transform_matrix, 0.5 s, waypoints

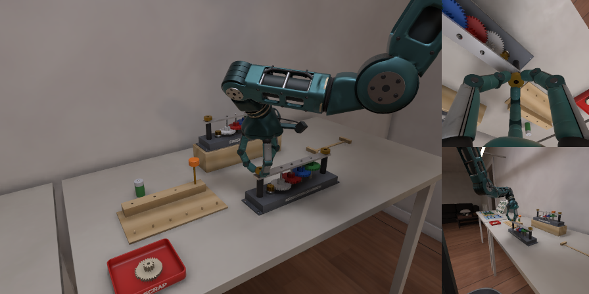R 397 175 909, 0 0 -100, -24 97 0, 19, tips 0 -17 151, 16 9 152, -16 9 151. Base. Camera -152 546 1257, 83 -39 -40, -44 -90 -3
matrix: -0.971 -0.239 0.004 0.397 -0.239 0.971 0.000 0.175 -0.004 -0.001 -1.000 0.909; gripper: 0.019; thumb: 0.000 -0.017 0.151; index: 0.016 0.009 0.152; middle: -0.016 0.009 0.151
base: 0.000 0.000 0.000

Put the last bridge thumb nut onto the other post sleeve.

matrix: -0.981 -0.194 -0.003 0.397 -0.194 0.981 0.001 0.175 0.003 0.001 -1.000 0.909; thumb: 0.000 -0.018 0.151; index: 0.017 0.009 0.152
